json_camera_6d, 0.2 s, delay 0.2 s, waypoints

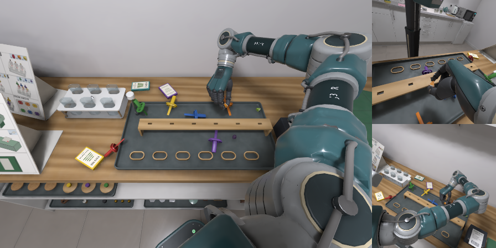R 150 -74 631, 26 77 58, -65 59 -48, 6, tips 16 31 124, 15 60 126, 7 44 71, -10 41 62, -22 39 56. Base. Head -34 54. Camera 1480, 0 -58 -82
{"arm": {"position": [0.150, -0.074, 0.631], "rotation": [0.711, 0.254, -0.656, -0.653, 0.585, -0.482], "gripper": 0.006, "thumb": [0.016, 0.031, 0.124], "index": [0.015, 0.060, 0.126], "middle": [0.007, 0.044, 0.071], "ring": [-0.010, 0.041, 0.062], "little": [-0.022, 0.039, 0.056]}, "base": [0.000, 0.000, 0.000], "head": [-0.601, 0.950]}

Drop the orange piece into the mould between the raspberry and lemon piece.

{"arm": {"position": [0.133, -0.077, 0.618], "rotation": [0.870, 0.131, -0.475, -0.407, 0.734, -0.543], "gripper": 0.000, "thumb": [0.016, 0.034, 0.123], "index": [0.016, 0.058, 0.125], "middle": [0.007, 0.044, 0.071], "ring": [-0.010, 0.040, 0.063], "little": [-0.021, 0.039, 0.057]}, "base": [0.000, 0.001, 0.000], "head": [-0.601, 0.950]}
